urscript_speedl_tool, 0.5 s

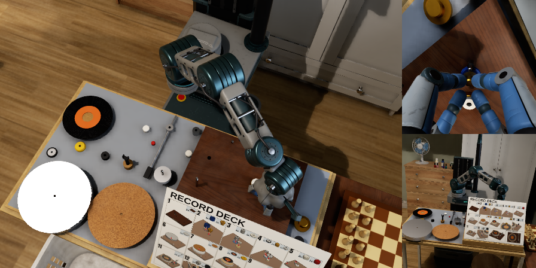R 219 1193 393, 3 99 13, -98 0 22, 18, tips 0 -19 156, 19 0 156, 0 19 156, -19 0 156. Base. Camera 2053, 1 89 45, 100 -1 0

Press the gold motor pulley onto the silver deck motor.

speedl(in_tool([-0.002, 0.000, -0.011, 0.00, 0.00, 0.00]), a=5)
rq_move(229)
set_thumb([0.000, 0.003, 0.004])
set_index([-0.004, 0.000, 0.004])
set_middle([0.000, -0.006, 0.002])
set_ring([0.006, 0.000, 0.002])
set_base([0.000, 0.000, 0.000])
